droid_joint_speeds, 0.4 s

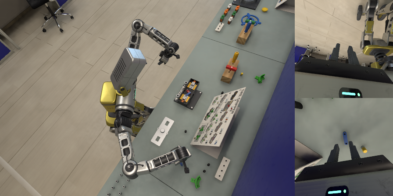R joints 125 73 -124 99 -80 88 82, 414 -408 53, 0 0 -100, -86 -52 0, 32. L joints -20 134 21 114 -43 100 18, 273 319 144, -51 13 -85, -25 -97 0, 26. Torso joints 303. Base. Camera 375 -619 1316, -14 46 -88, 99 5 -13

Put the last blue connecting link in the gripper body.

[-0.16, 0.05, 0.11, -0.04, -0.06, -0.03, 0.03, 0.71, 0.01, 0.00, 0.00, 0.00, 0.01, 0.01, 0.00, 0.77, -0.003, 0.000, 0.000, 0.000]
